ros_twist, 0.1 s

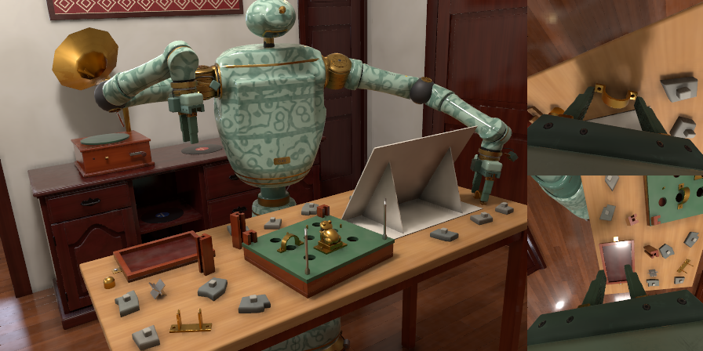R 388 -319 320, 0 0 -100, 92 38 0, 34. L 392 611 26, -5 -15 -99, 95 -31 0, 72. Base. Camera 1593 -398 555, -93 21 -29, 24 97 -6

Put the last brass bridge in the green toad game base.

right_twist: {linear: {x: 0.000, y: 0.000, z: 0.000}, angular: {x: 0.00, y: 0.00, z: 0.00}}
right_gripper: {position: 0.034}
left_twist: {linear: {x: 0.003, y: 0.000, z: 0.003}, angular: {x: 0.00, y: 0.00, z: 0.00}}
left_gripper: {position: 0.032}
cmd_vel: {linear: {x: 0.000, y: 0.000}, angular: {z: 0.00}}
